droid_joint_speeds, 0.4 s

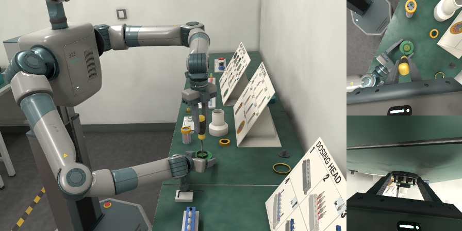R joints 40 28 -64 83 -76 41 -68, 601 46 18, 8 89 -44, -100 9 0, 91. L joints 90 16 -95 91 90 -86 -142, 614 14 189, -1 1 -100, 59 81 1, 29. Torso joints 768. Base. Camera 963 -1026 780, -37 82 -44, 93 37 -9

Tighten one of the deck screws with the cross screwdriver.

[0.01, 0.01, 0.00, 0.02, -0.01, 0.00, 0.02, 0.36, 0.01, 0.02, 0.01, 0.01, 0.02, -0.01, 1.77, 1.00, -0.005, 0.000, 0.000, 0.000]
